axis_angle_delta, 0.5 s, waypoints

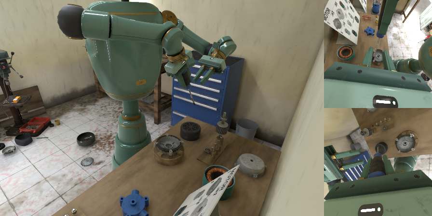R 431 51 408, -4 47 -88, 13 -87 -47, 29. L 424 134 398, 7 -80 -59, -99 -10 1, 28. Base. Camera 971 -456 676, -72 52 -47, 58 82 1

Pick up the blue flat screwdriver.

right position: -1.9 0.3 -8.1; rotation: -0.42 -0.25 0.87 31.7; gripper: 1.9
left position: -5.8 -2.6 -10.1; rotation: 0.22 0.12 0.97 21.5
